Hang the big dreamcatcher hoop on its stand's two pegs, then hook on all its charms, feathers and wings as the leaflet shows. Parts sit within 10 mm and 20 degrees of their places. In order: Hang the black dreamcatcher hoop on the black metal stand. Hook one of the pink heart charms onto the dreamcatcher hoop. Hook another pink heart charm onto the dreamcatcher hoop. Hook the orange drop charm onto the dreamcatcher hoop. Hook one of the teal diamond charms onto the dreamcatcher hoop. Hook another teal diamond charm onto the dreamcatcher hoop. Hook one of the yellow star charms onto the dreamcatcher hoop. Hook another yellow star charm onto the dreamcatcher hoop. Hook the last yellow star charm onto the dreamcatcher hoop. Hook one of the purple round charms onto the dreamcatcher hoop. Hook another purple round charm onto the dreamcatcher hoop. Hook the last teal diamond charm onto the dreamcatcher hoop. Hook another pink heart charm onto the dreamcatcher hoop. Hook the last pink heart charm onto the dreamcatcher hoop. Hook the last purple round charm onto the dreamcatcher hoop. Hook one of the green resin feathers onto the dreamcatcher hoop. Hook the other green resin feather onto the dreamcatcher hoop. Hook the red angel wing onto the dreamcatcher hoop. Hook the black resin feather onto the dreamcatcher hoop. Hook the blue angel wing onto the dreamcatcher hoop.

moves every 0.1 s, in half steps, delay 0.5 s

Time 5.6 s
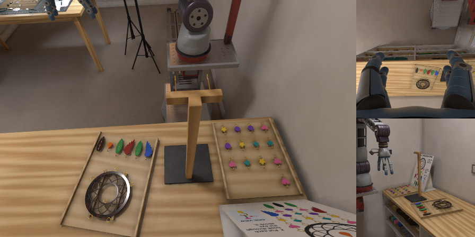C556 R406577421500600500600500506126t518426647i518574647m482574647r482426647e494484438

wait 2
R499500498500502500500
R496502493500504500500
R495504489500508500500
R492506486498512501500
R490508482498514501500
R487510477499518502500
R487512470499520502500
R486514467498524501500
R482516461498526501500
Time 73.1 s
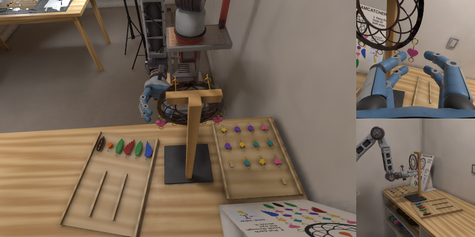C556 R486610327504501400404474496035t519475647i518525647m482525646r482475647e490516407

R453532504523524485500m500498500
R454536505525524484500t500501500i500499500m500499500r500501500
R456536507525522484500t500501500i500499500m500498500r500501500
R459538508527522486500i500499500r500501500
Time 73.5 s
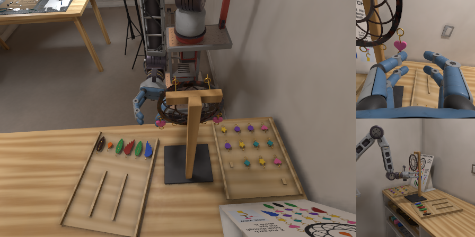C556 R478614326493513401401484505033t519476647i518525647m482525647r482476647e490514410

R461540509527520486500t500501500i500498500r500502500
R468540512527518486500
R471542515529516485500t500501500m500499500
R478540517531514485500t500501500
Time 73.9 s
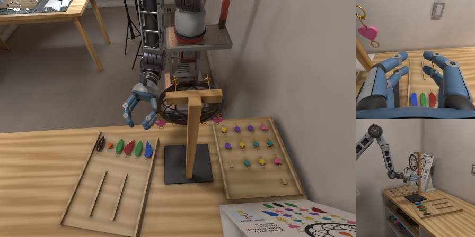C556 R467622327479531407402493520031t519477647i518524647m482523647r482476647e490512412

R480540518531512485500t500502500i500499500m500498500r500501500
R485538519531510486500t500504499i500494499m500494499r500505499
R485538519533506486500t500501500i500499500m500499500r500501500
R482534518534502488500
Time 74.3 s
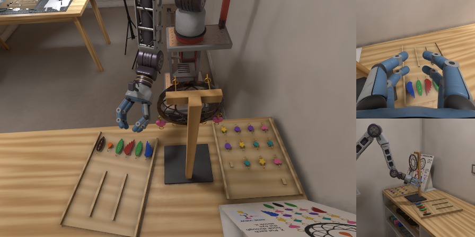C556 R460631330472550418405498532028t519478647i518522647m482522647r482478647e490511413

R477532515535500490500
R472530512535496492500
R465530510536494494500
R457528509534492494500
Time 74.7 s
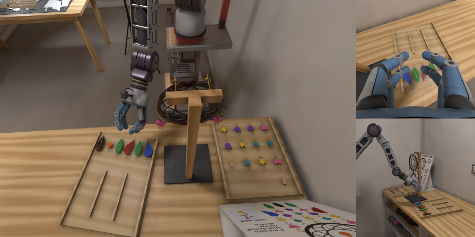C556 R456639334472569433408500539022t519481646i518519646m482519646r482481646e489511413

R455526509534492494500
R452522512533490492500
R448522515533488490500
R448522513532486488500
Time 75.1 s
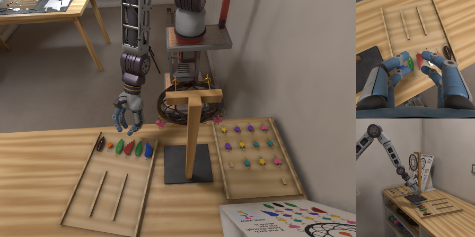C556 R451647337478585452407497537024t519480647i518520647m482520647r482480646e485513412

R445526512530486489500
R440532509530486487500
R437542506527486486500
R448558495520488490500
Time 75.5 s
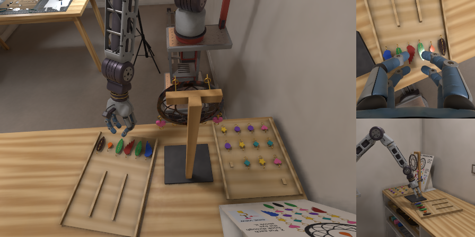C556 R442652340485595473405493530024t519480647i518520647m482520647r482480646e478520409

R466568483511492495500
R482562482
R493544490
R501522496
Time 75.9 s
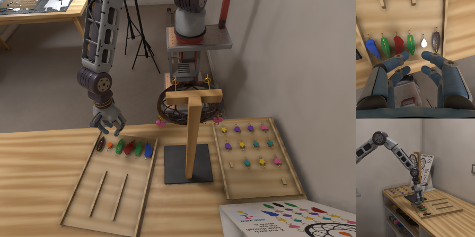C556 R430658343496600493402497519024t519480647i518520647m482520647r482480646e468532405

hold
R502502499
hold
hold
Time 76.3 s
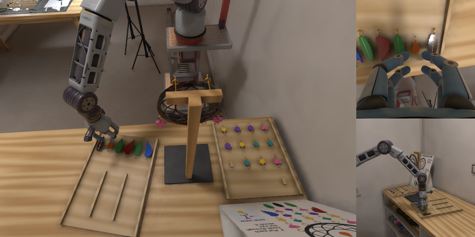C556 R424671341500600500401500514024t519480647i518520647m482520647r482480646e463546400

hold
R498504501
R498508501
R500514500
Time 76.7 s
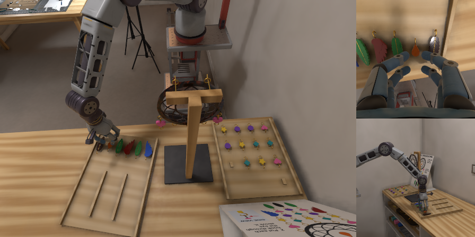C556 R424673341500600500401500514024t519480647i518520647m482520647r482480646e463547399

R500518500
R500522500
R499522502
R498518501
R498512501
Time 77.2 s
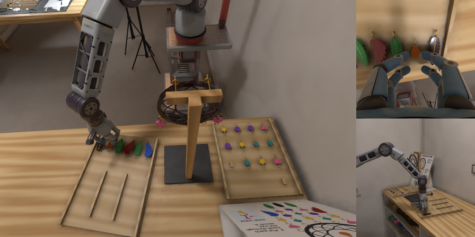C556 R424674341500600500401500514024t519480647i518520647m482520647r482480646e463548399

hold
R500502500
hold
hold
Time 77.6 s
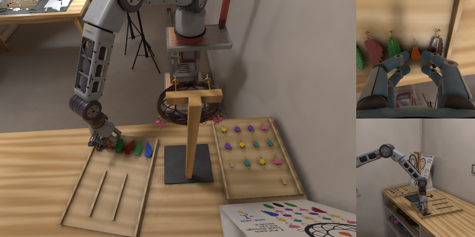C556 R424678341500600500401500514024t519480647i518520647m482520647r482480646e462551398

Rt500502500i500498500m500498500r500501500
Rt500505500i500495500m500495500r500505500
hold
Rt500505500i500495500m500495500r500505500
Rt500501500i500499500m500495500r500505500
Rm500495500r500505500
Rm500495500r500505500
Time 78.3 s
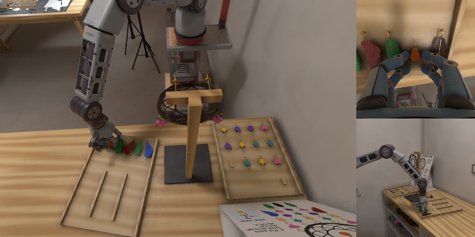C556 R424679341500600500401500514021t519482647i518519647m482519647r482481646e462551398

Rm500495500r500505500
Rm500495500r500505500
Rm500494500r500505500
Rt500502499i500497499m500499499r500501499
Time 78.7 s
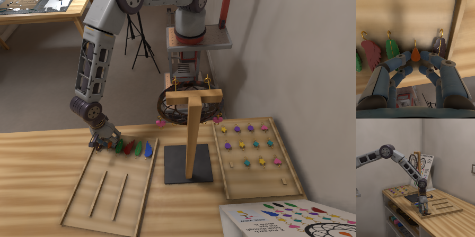C556 R424679341500600500401500514017t519484647i518517647m482513647r482487647e462551398

R500498500t500505498i500492497m500495497r500505497
R500484500
R498466501i500493498
R499440498498500501500
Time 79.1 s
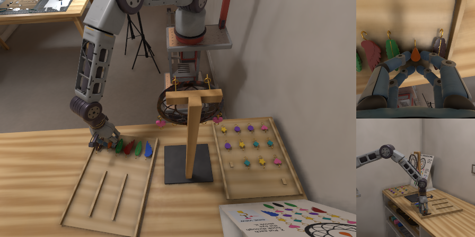C556 R424679341500600500401500514017t519484647i518517647m482507647r482492647e462551398

R507424494493502504500
R526416490484506509500t500505499
R544424487477510513500m500495498
R557436489473512514500t500505498i500493497
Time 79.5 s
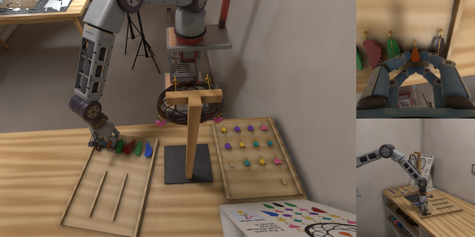C556 R424676341499600499401499514015t519485647i518516647m482506646r482493646e462549399

R562448492470512513500r500505498
R564454498470512511500t500505498i500492497
R565456501467512510500
R566456505467510508500t500506498m500494498
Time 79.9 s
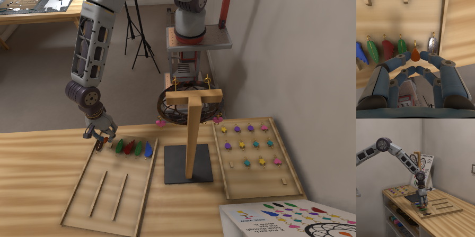C556 R428660339493599489402495518015t519485647i518516647m482506646r482493645e469533404

R567454509466510506500r500506498
R568452511466508506500
R568448511466506504500i500491497m500494497
R568442505466502504500
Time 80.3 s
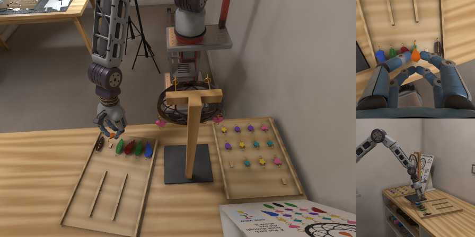C556 R441650337483594469404492528015t519485647i518516646m482506646r482493645e480518410

R565436500466500504500m500493497
R560430497466496504500t500507498r500507497
R557424496466492506500t500507497i500490496m500492496r500508496
R557424494469486507500t500508497i500489496m500491496r500509496
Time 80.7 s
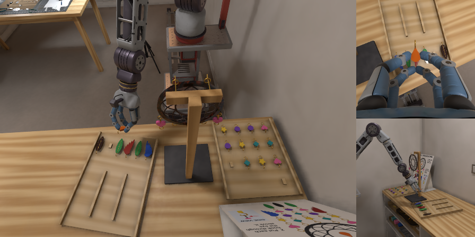C556 R454639339477583449407496535015t519485647i518516646m482506646r482494646e489507417

R560426491469482507500i500488496r500510496
R565430493471480507500t500508497
R570432498473478506500r500509496
R572436497476476505500
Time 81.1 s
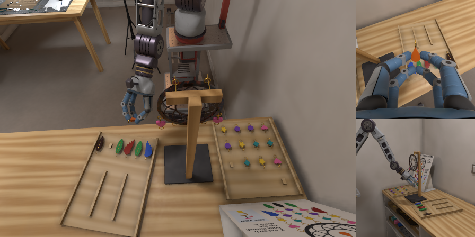C556 R467624338476567430406501534014t519485647i518516646m482506646r482494646e498499425

R576440496478474502500
R581446493478474502500
R586454489480476502500
R582462475482480501500
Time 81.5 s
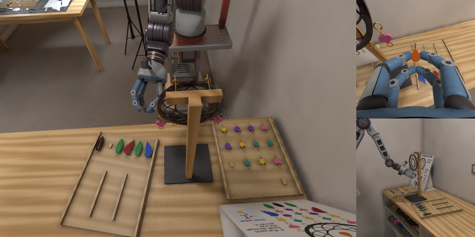C556 R481609336483549415402502520014t519485646i518516646m482506646r482494646e503494432

R573468466484484501500
R552476466488490502500
R534484475492494502500
R517492487
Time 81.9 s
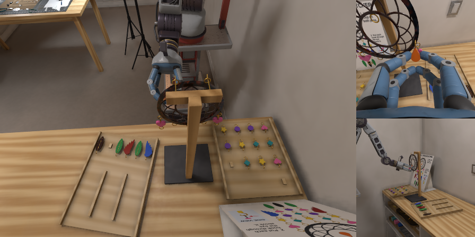C556 R498597335498536407400501503014t519485646i518516646m482506646r482494646e508491437

R507498494498498499500
R500500500
hold
hold
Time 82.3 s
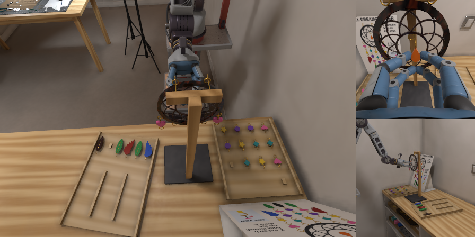C556 R510591328505527404400500495014t519485646i518516646m482506646r482494646e512492435

R498502494
R498502488
R500502485
R501502489
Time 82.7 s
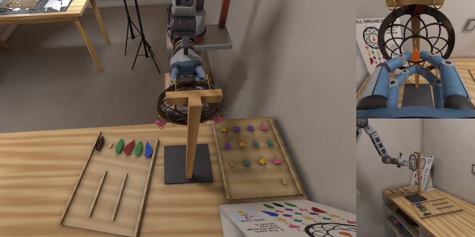C556 R511591328506526404400500494014t519485646i518516646m482506646r482494646e512492434

R501502489
R501504489
R502504491
R500506494
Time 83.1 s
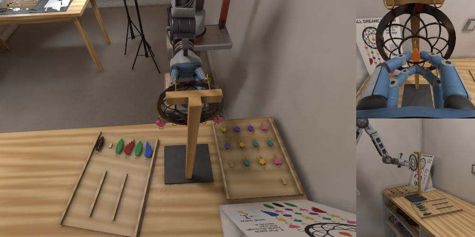C556 R511591326506526404400500494014t519485646i518516646m482506646r482494646e512493433

hold
R499502498
R500502500
R501504502
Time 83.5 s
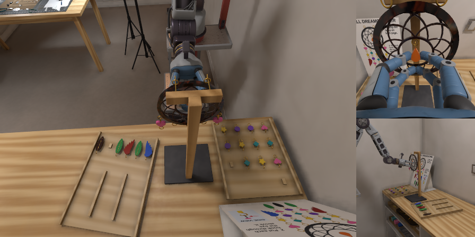C556 R511592324506526404400500494014t519485646i518516646m482506646r482494646e512494431

R499506504
R499504504
hold
hold
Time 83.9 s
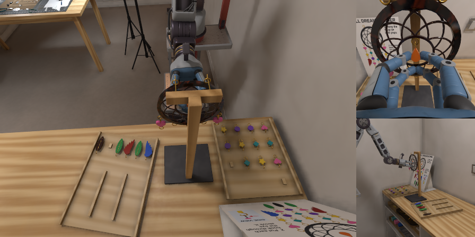C556 R511593323506526404400500494014t519485646i518516646m482506646r482494646e512494430

R500502500
hold
hold
hold
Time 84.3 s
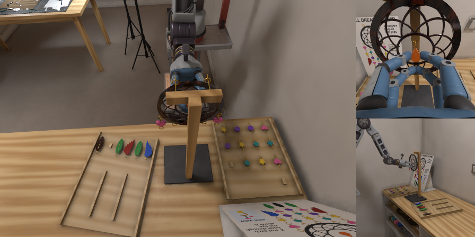C556 R511593324506526404400500494014t519485646i518516646m482506646r482494646e512494430

R499500498t500506498i500491497m500493497r500507497
Rt500502499i500497499m500497499r500502499
Rt500499500i500501500m500501500r500499500
hold
Rt500499500i500501500m500501500r500499500
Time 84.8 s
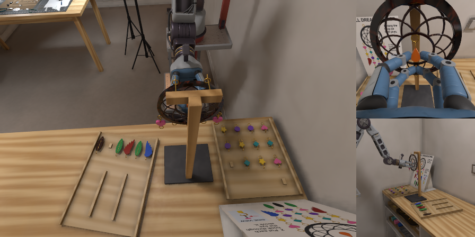C556 R511594324506526404400500494014t519485646i518516646m482506646r482494646e512494430

Rt500499500i500501500m500501500
Rt500497500i500503500m500503500r500497500
Rt500494500i500506500m500509500r500491500
Rt500494500i500506500m500513500r500487500
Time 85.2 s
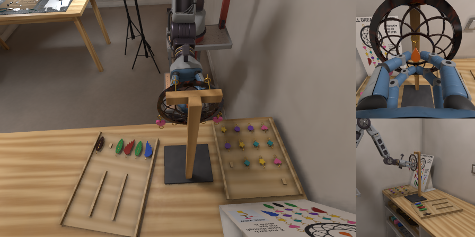C556 R511594324506526404400500494017t519484647i518517647m482507646r482493646e512495430

Ri500504500
Rt500499500i500501500
Rt500501500i500499500m500504501r500497501
hold
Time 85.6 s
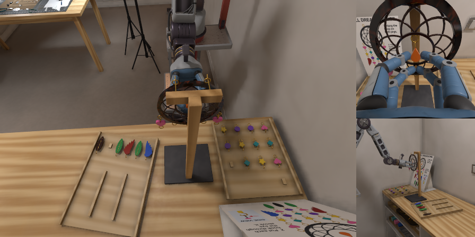C556 R511594324506526404400500494021t519482647i518519647m482509646r482491646e512495430

R501500504
R500500506
R499498511
R498496515
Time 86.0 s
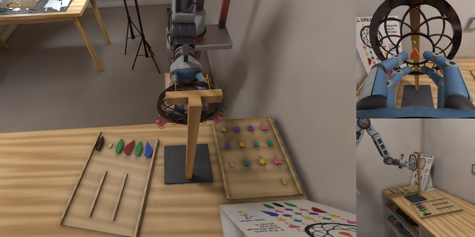C556 R511594324506526404400500494030t519477647i518523647m482521646r482479646e512495430

R500496521
R499496523
R497496526
R497496524
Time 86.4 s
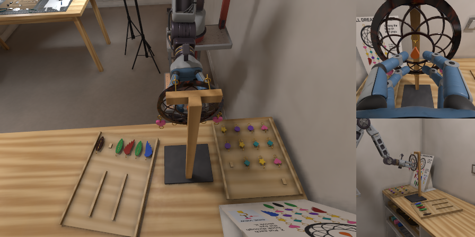C556 R511594325506526404400500494028t519478647i518522647m482522647r482478647e512494430

R499498517
hold
hold
hold
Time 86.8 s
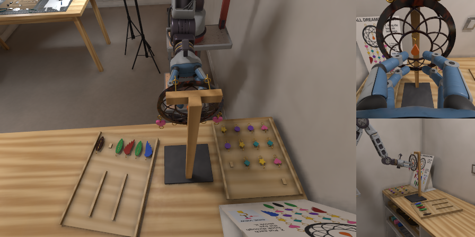C556 R510593330506526404400500494028t519478647i518522647m482522647r482478647e512492434

R516504499502498501500
R533510499505496503500t500499500r500499500
R554520499507494504500
R566530499511492503500i500501500m500501500
R578540502516492504500r500499500
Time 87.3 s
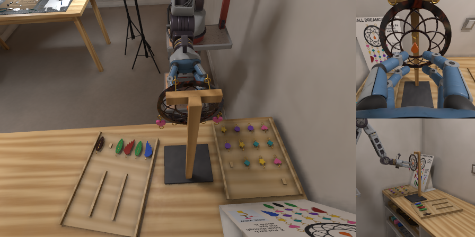C556 R510592332506526404400500494028t519478647i518522647m482522647r482478647e512492435

R578546504518492503500t500499500r500499500
R578554508520492503500
R572558512523492501500m500501500r500499500
R567562514526492503500i500501500
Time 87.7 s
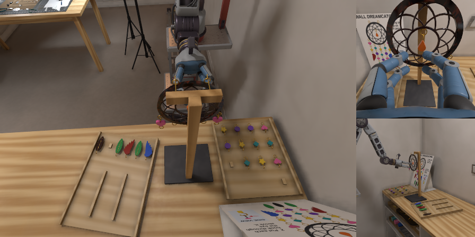C556 R518596332508530405400499491029t519477647i518522647m482522647r482478647e516492433

R561564515526492505500t500499500r500499500
R557570516528492504500m500501500
R552570520530492504500
R544574522531494505500t500499500i500501500r500499500
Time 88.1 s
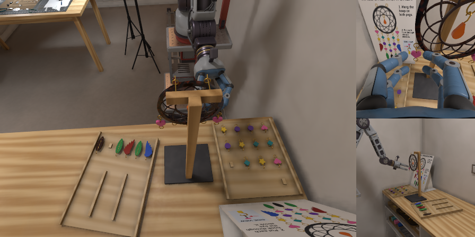C556 R534606333513543410401498485031t519477647i518523647m482523647r482477647e523495430

R538574524531494505500
R532572518533494507500
R528566508535496506500
R529558498535500504500
